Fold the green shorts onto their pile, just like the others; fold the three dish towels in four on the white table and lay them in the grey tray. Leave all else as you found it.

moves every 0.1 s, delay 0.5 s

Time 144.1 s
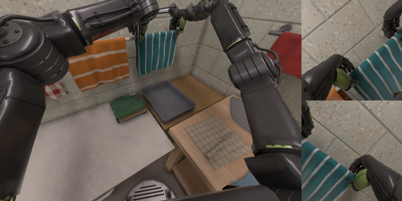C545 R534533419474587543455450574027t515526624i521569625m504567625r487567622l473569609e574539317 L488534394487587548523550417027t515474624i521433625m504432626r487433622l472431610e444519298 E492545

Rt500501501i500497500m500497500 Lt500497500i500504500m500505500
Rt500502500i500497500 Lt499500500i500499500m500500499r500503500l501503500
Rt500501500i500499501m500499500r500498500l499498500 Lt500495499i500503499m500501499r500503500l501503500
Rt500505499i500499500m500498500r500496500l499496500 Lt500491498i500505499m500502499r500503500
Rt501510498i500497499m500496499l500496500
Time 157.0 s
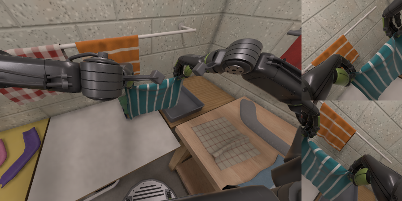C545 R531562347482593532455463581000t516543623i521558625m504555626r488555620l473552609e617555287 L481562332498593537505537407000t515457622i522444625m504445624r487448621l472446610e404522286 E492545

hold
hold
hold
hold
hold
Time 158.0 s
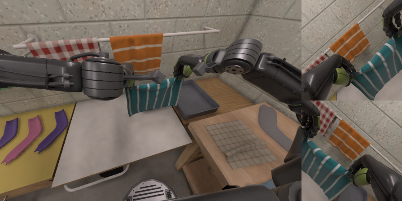C545 R532562348482593533455463581000t516543623i521558625m504555626r488555620l473552609e618555289 L481562332498593538505538407000t515457622i522444625m504445624r487448621l472446610e406522288 E492545

hold
hold
hold
hold
hold
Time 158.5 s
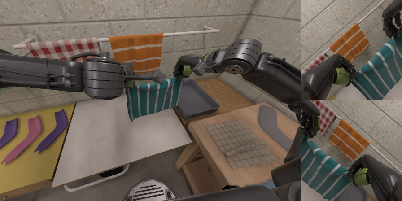C545 R532562348482593532455463581000t516543623i521558625m504555626r488555620l473552609e618555289 L481562333498593537505537407000t515457622i522444625m504445624r487448621l472446610e406522288 E492545

hold
hold
hold
hold
hold
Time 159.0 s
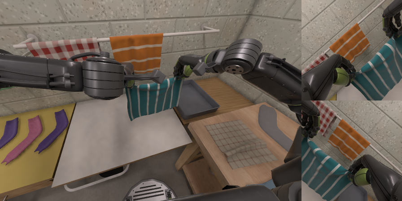C545 R532562348482593533455463581000t516543623i521558625m504555626r488555620l473552609e618555289 L482562333498593537505538407000t515457622i522444625m504445624r487448621l472446610e406522288 E492545

hold
hold
hold
hold
hold
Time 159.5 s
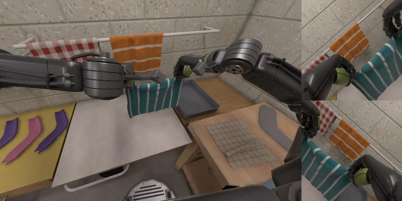C545 R532562348482593533455463581000t516543623i521558625m504555626r488555620l473552609e618555289 L482562333498593537505538407000t515457622i522444625m504445624r487448621l472446610e406522288 E492545

hold
hold
hold
hold
hold
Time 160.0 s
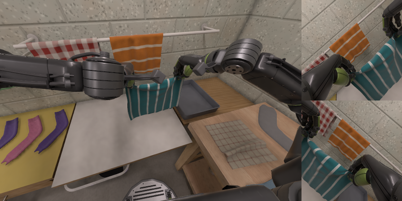C545 R532562348482593533455463581000t516543623i521558625m504555626r488555620l473552609e618555289 L482562333498593537505537407000t515457622i522444625m504445624r487448621l472446610e406522288 E492545

hold
R494499494499500499500 L493500494498500500500
R488500488497501498500 L487500490496501500500
R483501485496501497500 L483501488496501499500
R482501484495501497500 L481502487495501499500
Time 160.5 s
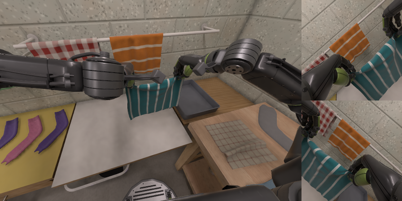C545 R532562348482593533455463581000t516543623i521558625m504555626r488555620l473552609e618555289 L482562333498593537505538407000t515457622i522444625m504445624r487448621l472446610e406522288 E492545

R481502484495501497500 L481503486494501500500
R481503483495501497500 L481503486494501500500
R480504482495501497500 L480503486494501500500
R479504481494501497500 L478504485493501500500
R478505481494501497500 L477505484493501500500e478506479
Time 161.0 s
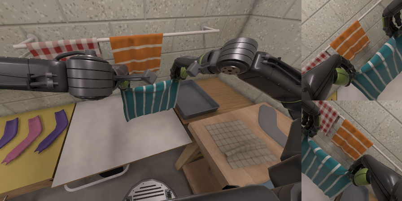C545 R527562344485595529455468583000t516543623i521558625m504555626r488555620l473552609e615554293 L476563329499595533505533406000t515457622i522444625m504445624r487448621l472446610e401523285 E492545

R477505481494501497500 L476505484493501500500e478506477
R476506481494501496500 L476506484493502500500
R476506481494501496500 L476506484493502500500
R477507481494502497500 L476507484494501500500
R477507481494502498500 L477508484494501500500
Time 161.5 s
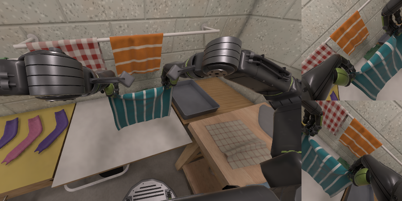C545 R518565336489597520455477586000t516543623i521558625m504555626r488555620l473552609e605552303 L467565322500597522503522403000t515457622i522444625m504445624r487448621l472446610e391526278 E492545

R477508482495502498500e471493513 L477508485493502501500
R477508482495502497500e470492512 L477508485493502501500
R478509482495502497500e472485508 L478509485494501500500
R478510483494502498500e475486506 L478510486494501500500
R479509484495502498500e474491506 L479509486495502500500
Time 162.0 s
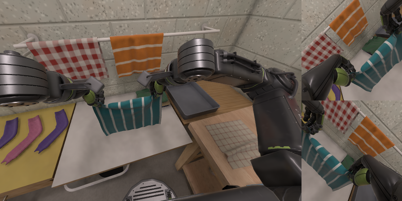C545 R505569325496600508457491590000t516543623i521558625m504555626r488555620l473552609e590548313 L453569313500600509500509400000t515457622i522444625m504445624r487448621l472446610e380531265 E492545

R480510484495502498500e474492505 L480510487495502501500
R481510486496502498500e476489503 L481510488495501501500
R483510487496502499500e476491501 L483510489495501500500
R484509487496502499500 L484509489496502500500
R485509488496501499500 L485509490496502501500
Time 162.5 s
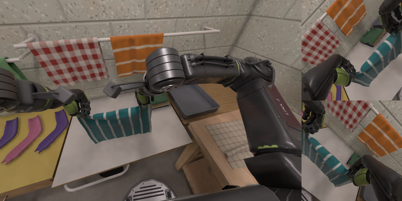C545 R493574316501600498460502592000t516543623i521558625m504555626r488555620l473552609e575542318 L441574305500600498497498400000t515457622i522444625m504445624r487448621l472446610e372539251 E492545

R486509489497501499500e481496500 L486508491496501501500
R488507491498501499500e484488498 L488507492
R494503495e491490498 L494503495499501500500
R499500498499501500500 L499500498
hold
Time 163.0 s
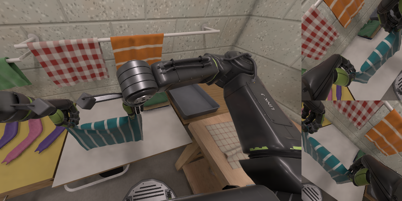C545 R482580308504599490463511592000t516543623i521558625m504555626r488555620l473552609e561538320 L430580299500599490494490401000t515457622i522444625m504445624r487448621l472446610e368545237 E492545

hold
hold
hold
R501499498
R502499499 L503499499
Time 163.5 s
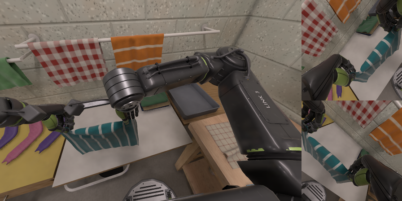C545 R478583306505599487465514593000t516543623i521558625m504555626r488555620l473552609e555536320 L426583297499599486492486401000t515457622i522444625m504445624r487448621l472446610e367548231 E492545

L503499499
hold
hold
hold
hold
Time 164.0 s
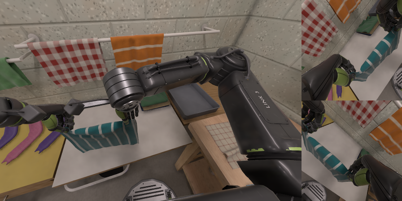C545 R478583306505599487465514593000t516543623i521558625m504555626r488555620l473552609e555536320 L426583297499599486492486401000t515457622i522444625m504445624r487448621l472446610e367548231 E492545

hold
hold
hold
hold
hold
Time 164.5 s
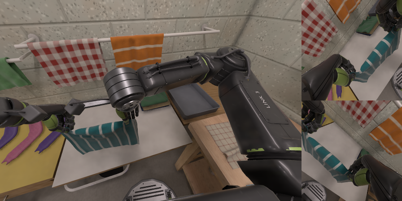C545 R478583306505599487465514593000t516543623i521558625m504555626r488555620l473552609e555536320 L426583297499599486492486401000t515457622i522444625m504445624r487448621l472446610e367548231 E492545

hold
hold
hold
R501500499
R501505500 L501504500500499500500
R501511501501501500500 L501511501500498500500
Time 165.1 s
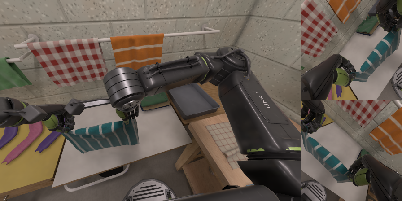C545 R478583306505599487465514593000t516543623i521558625m504555626r488555620l473552609e555536320 L426583297499599486492486401000t515457622i522444625m504445624r487448621l472446610e367548231 E492545

R501514502501502500500 L500515503500497501500
R501515503500502500500 L500515504
R501516504 L500515505500498500500
R501516506500501501500 L500515505
R500515508501501501500 L500514507
R500515509 L500514509
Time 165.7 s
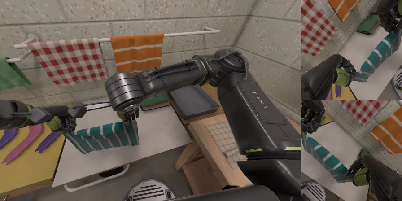C545 R478587306505599487466514593000t516543623i521558625m504555626r488555620l473552609e555537320 L426587297500599486494486401000t515457622i522444625m504445624r487448621l472446610e367549231 E492545

R499514511502500500500 L499515511502500500500
R499514513503500501500 L498515513
R498514515503500502500 L498514515503500500500
R498515517503500501500 L498513517504500501500
R498514518503500501500 L498514518504500501500
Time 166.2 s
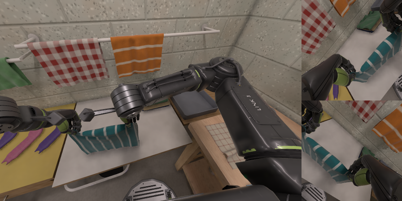C545 R478595310504599487468513594000t516543623i521558625m504555626r488555620l473552609e555543321 L426595301500599486497486401000t515457622i522444625m504445624r487448621l472446610e367550233 E492545

R498514519503500501500e500505500 L498514519503500500500
R498515519503500501500 L497514519503500500500
R498515518503500502500 L497514518503500500500
R498515518503500502500 L498515517503500500500e501502510
R498515518503500501500 L499515517503500500500e502501511
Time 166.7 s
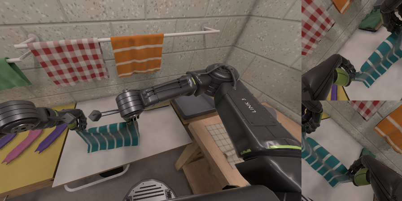C545 R476604318503600492468509594000t516543623i521558625m504555626r488555620l473552609e556548321 L424604310499600490497490401000t515457622i522444625m504445624r487448621l472446610e367552236 E492545

R498516517502500501500 L498515518503500500500e502502511
R498516517502500501500 L497516517503500500500
R498515518503500501500 L497515517503500500500
R498515517503500501500 L498515517503500500500
R498515517502500501500 L498514517503500500500
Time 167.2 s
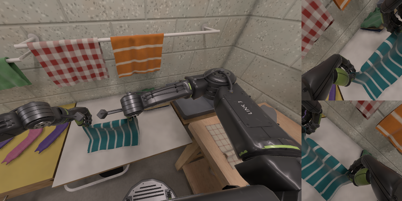C545 R474612329501600497467504594000t516543623i521558625m504555626r488555620l473552609e557552322 L422612320500600495497495400000t515457622i522444625m504445624r487448621l472446610e368554242 E492545

R498515517502500501500 L498514517
R498514516502500501500 L498514517502500500500
R498514516502500501500 L498514517502500500500
R498513516502500501500e496507499 L498514516502500500500
R498513515e495507499 L498513515502499500500
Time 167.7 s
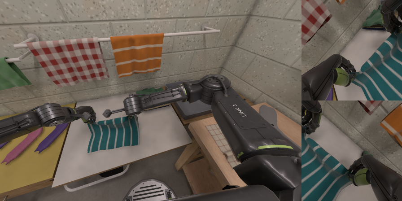C545 R473621339500600500467500594000t516543623i521558625m504555626r488555620l473552609e557558321 L420621330500600499497499400000t515457622i522444625m504445624r487448621l472446610e370556248 E492545

R498513515501500501500e495508499 L498512514
R498513514501500501500e494508499 L498512514501500501500
R498511514 L498511514
R499511513501500500500 L499511513501500500500
R499511512 L499510512
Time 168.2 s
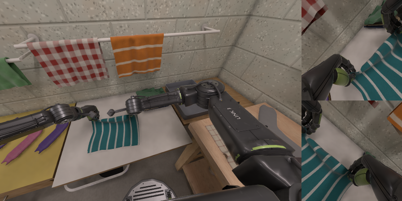C545 R471630348499600503467497594000t516543623i521558625m504555626r488555620l473552609e555563321 L419630339500600502496502400000t515457622i522444625m504445624r487448621l472446610e372560255 E492545

R499510511501500501500 L499509512502500500500
R499508510 L499509510
R500507509 L499508509
R500504505501500500500
L501500501
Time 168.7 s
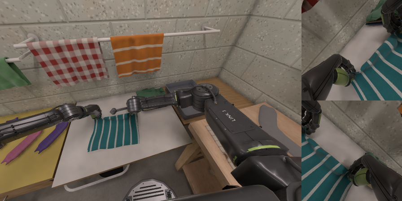C545 R470636356499600504467496594000t516543623i521558625m504555626r488555620l473552609e552567320 L418636347500600503497503400000t515457622i522444625m504445624r487448621l472446610e375562261 E492545

hold
hold
R502499500 L502499499
R504499501500501500500 L504499501500501500500e503498506 B500500503
R508499501500502500500 L507499503e504497508 B500500507
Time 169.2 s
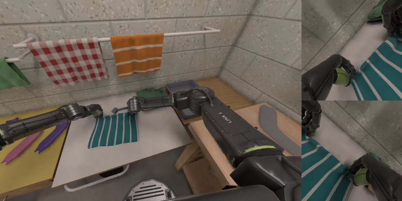C545 R469641361498600505467495594000t516543623i521558625m504555626r488555620l473552609e550570319 L417641352500600505497505400000t515457622i522444625m504445624r487448621l472446610e377565264 E492545

R511498501500502500500 L510498505500502500500 B500500510
R514498502500503500500 L512498507500503500500 B500500512
R515499502500503501500e509497501 L515498508500503500500 B500500515
R518500502500503500500 L517499509500503500500 B500500518
R519499502500504500500 L519499509500504500500 B500500520
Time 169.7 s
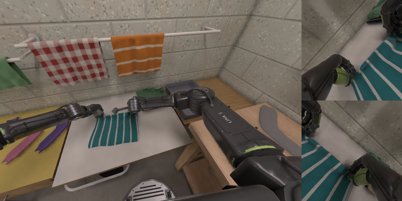C545 R470641361499600505468495595000t516543623i521558625m504555626r488555620l473552609e550570319 L418641353500600505496505400000t515457622i522444625m504445624r487448621l472446610e378565266 E492545

R521498503500505500500 L520498510500504501500 B500500521
R522499502500504500500 L521498510501505501500 B500500522
R523499502500504500500 L522498511501505500500 B500500523
R522499502500504500500 L522499510500504500500 B500500523
R522499502500504500500 L522499509500504500500 B500500522
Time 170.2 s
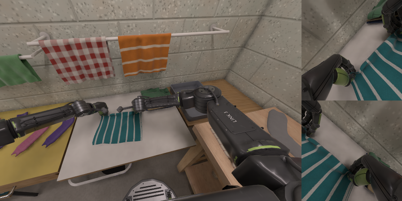C545 R477641363499600505473494596000t516543623i521558625m504555626r488555620l473552609e556569319 L425641357501600505491505401000t515457622i522444625m504445624r487448621l472446610e381565272 E492545

R521499501500504500500e512497499 L521499508500504500500 B500500520
R519499500500504500500e511496499 L519498507500504500500 B500500519
R517498500500504500500 L517498506501503500500 B500500517
R516499500500503500500 L514499505501503500500 B500500515
R512499499500502500500 L513499504e510498510 B500500512
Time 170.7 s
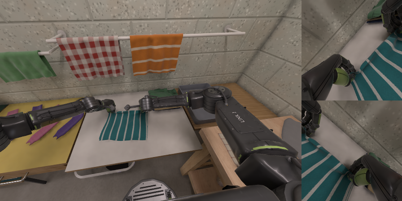C545 R488641364499600506481494598000t516543623i521558625m504555626r488555620l473552609e564569319 L436641363500600505483505402000t515457622i522444625m504445624r487448621l472446610e387566279 E492545

R509499499500502500500 L510499502500502500500e508497508 B500500509
R505499499 L506498501 B500500506
R503499499
hold
L501499499
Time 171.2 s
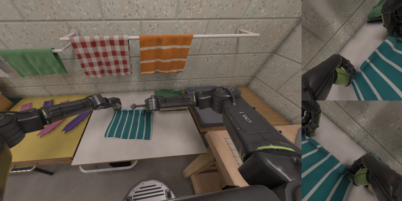C545 R497641365499600506488494599000t516543623i521558625m504555626r488555620l473552609e571568318 L444641367501600505476505403000t515457622i522444625m504445624r487448621l472446610e393567284 E492545

hold
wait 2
R501499501t500512495 L501499501t501492497i499507498
R501499502t500504498i499495498m500498498r500502501l500504500 L501499502t501493497i499506498
R500499504t499495501i499500500m500502499r500504501l500507500 L501499503t501497499i499504499m501500500r500498500l500498500
R500499505t499490501i500504500m500506499r500506501l500511500 L500498504t500506501i499497500m500495501r500492500l499492500
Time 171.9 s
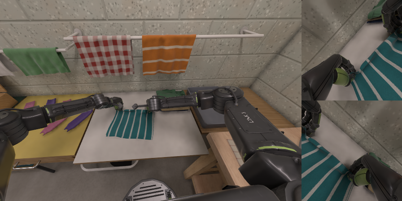C545 R499641365499600506489494599000t516543623i521558625m504555626r488555620l473552609e572568318 L446641368501600505475505403000t515457622i522444625m504445624r487448621l472446610e394566286 E492545

R501499506t499487501i500506500m500508500r500506500l500506500 L500498506t500511502i500493500m500492501r500489500l500490500
R501498506l500507500 L501498507t500512502i500492501m500493501
R501498507t500492500i500506500m500507500r500506500l500508500 L501499507t500512502i500491501m500492501r500491500l500491500
R501498507t500495500i500506500m500505500r500506500l500508500 L501499506t500507500m500495500l500493500
R501498505t500496500i500505500m500505500r500506500l500506500 L501498505t500506500i500495500m500494500r500494500l500493500
R500496503t500496500i500505500m500504500r500505500l500505500 L501496503500501500500r500496500
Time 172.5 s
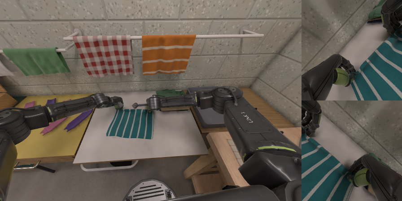C545 R499641367499600505489494599004t516538624i521558625m504557625r488559621l473559609e572568318 L447641369501600505475505403000t515458622i521444625m504444624r487446621l472444610e395566287 E492545

R499489501500498500500l500503500 L501490502500502500500t500504500i500497500m500496500r500496500l500496500
R499484500500496500500t500497500i500503500m500503500r500503500l500503500 L501486501500503500500t500504500i500497500m500497500r500497500l500497500
R500481500500495500500 L500483500500504500500t500503500
R500482499500495500500t500498500m500502500r500502500 L500482499500505500500t500502500i500498500m500498500r500498500l500498500
R500486499500494500500i500501500e505489500 L501484499500506500500
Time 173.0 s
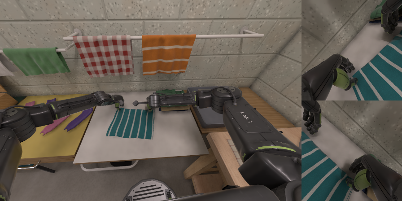C545 R500641370499600505489495599027t515526624i521568625m504568625r488568621l473570609e571568318 L447641373501600505475505403026t515473624i521432626m504433625r487432621l472430610e398566289 E492545

R500491499500493500500t500498500l500501500 L503489497500507500500t500501500i500499500
R500494499500491500500 L506491493500509500500i500499500r500499500
R500496498500489500500i500501500m500501500r500501500 L510492488499511500500t500501500i500499500m500499500l500499500e498494499
R501496497500487500500 L515493482499512501500t500501500
R501496496500486501500i500501500l500501500 L519493477499514501500t500501500i500499500m500499500r500499500
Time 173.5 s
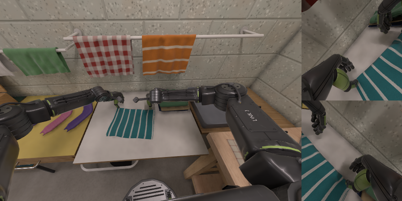C545 R499633371499600505482495598035t515522624i521572625m504572625r488573621l473575609e573564318 L447634374501600505469505405035t515478624i521428626m504428625r487428621l472426610e397563289 E492545

R501496496500485501500 L522494474499516501500
R501497496500483500500t500499500m500501500 L524494472498517501500t500501500l501499499
R501498496500482500500 L525495471498518501500
R501499497500483500500e502492500 L525495471498517501500l500499500
R500498497500484500500 L525497471498517501500
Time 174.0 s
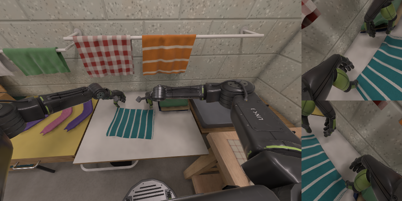C545 R499631371499600505465495593038t515521624i521573625m504573625r488574621l473575609e577560317 L451629370502600504453504412038t515479624i521427626m504427625r487426621l472424610e395559287 E492545

R500497497500484500500 L524497472499517500500e502498502
R501498496500484500500 L522499473499515500500e503501502
R501499497500485500500 L520499475500514500500e504503503
R500499497500486501500 L520500477500514500500
R500502496500487500500 L518502478499514500500
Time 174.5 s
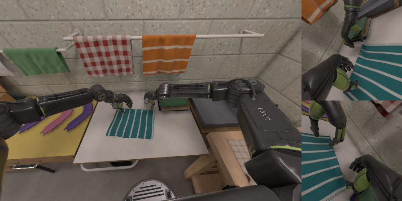C545 R499630369497600504438495578039t515520624i521574625m504574625r488574621l473576610e581558316 L463627355500600501428501431039t515480624i521426626m504426625r487426621l473423609e394559286 E492545

R501500497501487500500 L518501479499513500500
R501502497500486500500 L518503478500513500500
R501502497500486500500 L518505478500513500500
R500503497500487500500 L518505479500512500500
R500504497500487500500 L518506479500512500500
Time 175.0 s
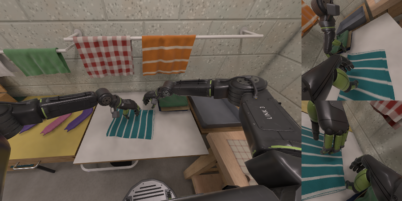C545 R499630368496600503420495560039t515520624i521574625m504574625r488574621l473576610e581557316 L473627343500600501413500452039t515480624i521426626m504426625r487426621l472423609e395560287 E492545

R500504497500487500500 L517508479500512500500e510504507
R501504497501487500500 L517509479499512500500
R501504497500488500500 L517508479500512500500
R500504497500488500500 L518509479500512500500
R500505497500489500500 L516510481500511499500
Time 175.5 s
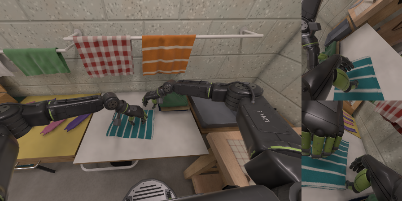C545 R499631367495600502407495536039t515520624i521574625m504574625r488574621l473576610e582563316 L484629331500600500403500477039t515480624i521426626m504426625r487426621l472423609e398562289 E492545

R500503499500493500500 L509506488500507499500
L503502495500502500500
hold
hold
hold
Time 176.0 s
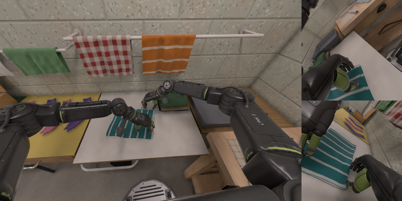C545 R499634366495600500401495513039t515520624i521574625m504574625r488574621l473576610e579569316 L493634320500600500400500499039t515480624i521426626m504426625r487426621l472423609e403565293 E492545

hold
L499499500
L498499500
hold
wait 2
R501501500 L500502499501500500500
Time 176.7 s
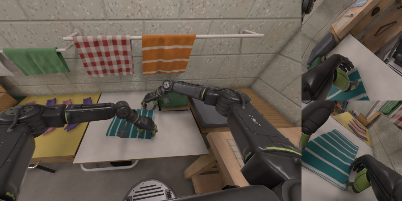C545 R499635366494600500400495507039t515520624i521574625m504574625r488574621l473576610e577571316 L496636317500600500400500505039t515480624i521426626m504426625r487426621l472423609e405567293 E492545

R501504500501500500500e497500501 L500504499502500500500
R501506499 L500506499502500500500
R501506500 L500506499503500500500
R502508500 L499507499503500500500
R502508500 L499506499503501500500
R502507500 L500506499
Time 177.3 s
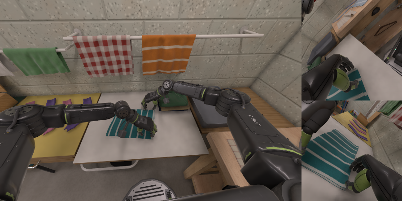C545 R499635366495600500400495507039t515520624i521574625m504574625r488574621l473576610e577571316 L495636318500600500400500505039t515480624i521426626m504426625r487426621l472423609e405567293 E492545

R501504500 L500505499502500499500
R500502499
hold
hold
hold
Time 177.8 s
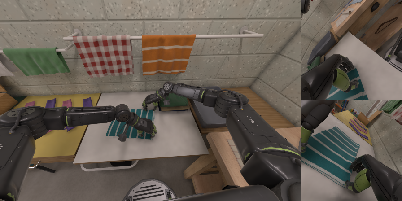C545 R500640367495600500400495507039t515520624i521574625m504574625r488574621l473576610e577573315 L495640318500600505400500505039t515480624i521426626m504426625r487426621l472423609e404569293 E492545

R500499499 L500500499
R500501499 L500501499
R500502499 L500502499
R500502499 L500503499
R500502499 L500503499
R499502499 L500502499
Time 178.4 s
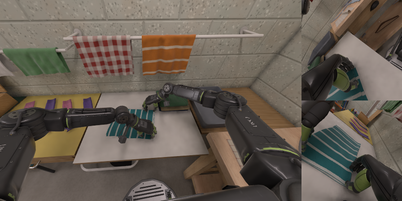C545 R500641367494600501400494507039t515520624i521574625m504574625r488574621l473576610e576574315 L495642318501600507400500505039t515480624i521426626m504426625r487426621l472423609e404570292 E492545

R499502499t500500501 L500502500m500499500
L500503500i500499500
R500503499
L499502500i500498500
Rt501501500
